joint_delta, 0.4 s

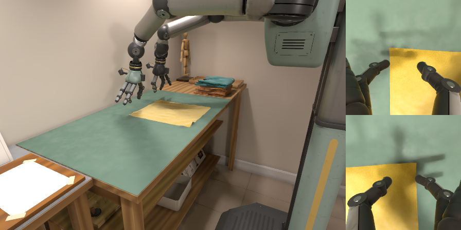R joints 96 8 -124 53 -60 18 -129, 708 -127 904, 14 0 -99, 0 -100 0, 42, tips 0 -31 145, 23 102 129, 0 29 146, -23 103 129. L joints 95 3 -125 50 -60 19 -126, 708 91 904, 14 0 -99, 0 -100 0, 50, tips 0 35 145, 23 -101 130, 0 -33 146, -23 -100 131. Torso joints 771. Base. Camera 42 884 1207, 46 -81 -36, -87 -49 -1

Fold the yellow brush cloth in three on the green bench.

R478484488465509509491501t500500500i500501500m500500500r500500500 L479488490469511510491498t500499500i500499499m500501500r500497498 B500500500
